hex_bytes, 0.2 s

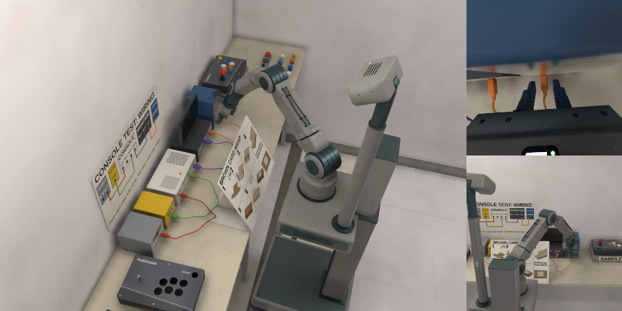R -49 1450 1646, -38 92 11, 28 0 96, 30. Base. Camera 1505, 1 72 69, 100 -1 0

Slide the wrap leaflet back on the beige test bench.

8058067B5800800800BA9800800800
